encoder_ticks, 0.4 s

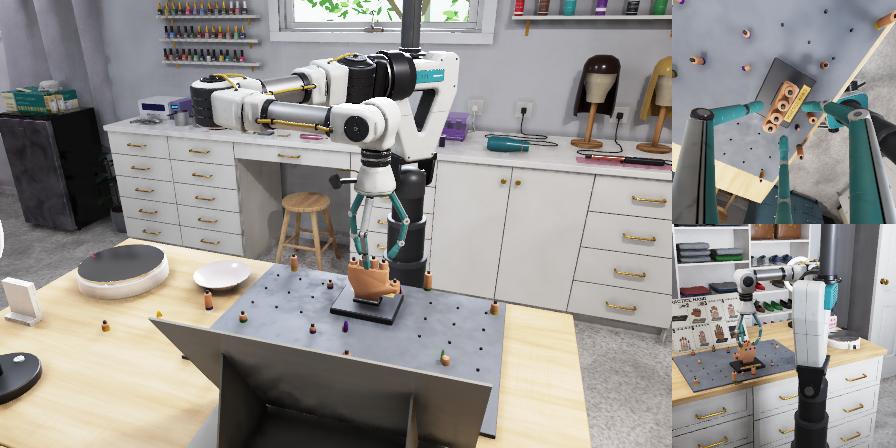R joints 79 81 -81 120 -95 88 85, 374 -336 133, 2 -1 -100, -69 72 -2, 65, tips 0 -41 200, 32 18 199, -33 19 199. Torso joints 444. Base. Camera 1187 -799 611, -83 39 -40, 42 91 -1
2941,2967,1124,3414,973,3053,3020,65,0,-41,200,32,18,199,-33,19,199,444,0,0,2048

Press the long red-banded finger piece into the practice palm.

2965,2960,1162,3481,1016,3107,2823,45,0,-27,199,25,14,200,-24,14,200,444,0,0,2048
